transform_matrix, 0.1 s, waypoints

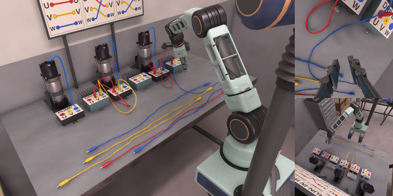R 582 -299 117, 6 -41 -91, 71 -62 33, 25. Base. Camera -204 596 715, 65 -51 -56, -63 -77 -4
matrix: 0.697 0.714 0.060 0.582 0.669 -0.618 -0.413 -0.299 -0.258 0.328 -0.909 0.117; gripper: 0.025
base: 0.000 0.000 0.000

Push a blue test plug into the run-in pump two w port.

matrix: 0.398 0.914 -0.084 0.550 0.709 -0.365 -0.603 -0.309 -0.582 0.180 -0.793 0.090
base: -0.001 0.001 -0.001
